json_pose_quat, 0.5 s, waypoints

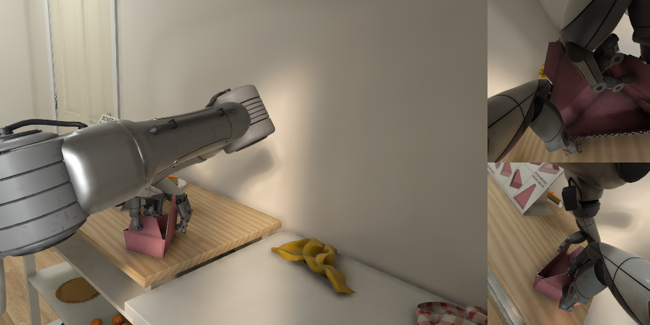R 581 90 73, 0 0 -100, 99 12 0, 0, tips 16 31 122, 22 45 118, 7 49 68, -11 46 60. L 692 99 35, 0 0 -100, -28 96 0, 62, tips 11 -5 134, 24 -97 137, 6 -68 136, -11 -79 131. Base. Camera -103 -596 527, 84 48 -27, 51 -86 6
{"right": {"position": [0.581, 0.090, 0.073], "rotation": [0.000, -0.664, -0.748, 0.003], "gripper": 0.000, "thumb": [0.016, 0.031, 0.122], "index": [0.022, 0.045, 0.118], "middle": [0.007, 0.049, 0.068], "ring": [-0.011, 0.046, 0.060]}, "left": {"position": [0.692, 0.099, 0.035], "rotation": [0.001, 0.143, -0.990, 0.001], "gripper": 0.062, "thumb": [0.011, -0.005, 0.134], "index": [0.024, -0.097, 0.137], "middle": [0.006, -0.068, 0.136], "ring": [-0.011, -0.079, 0.131]}, "base": [0.000, 0.000, 0.000]}

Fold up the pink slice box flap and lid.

{"right": {"rotation": [-0.001, -0.665, -0.747, 0.002], "thumb": [0.019, 0.037, 0.121], "index": [0.022, 0.043, 0.118], "middle": [0.007, 0.048, 0.068], "ring": [-0.011, 0.046, 0.061]}, "left": {"position": [0.692, 0.099, 0.034], "rotation": [0.002, 0.144, -0.990, 0.001], "gripper": 0.043, "thumb": [0.007, -0.016, 0.133], "index": [0.024, -0.088, 0.135], "middle": [0.006, -0.055, 0.134], "ring": [-0.011, -0.075, 0.131]}}
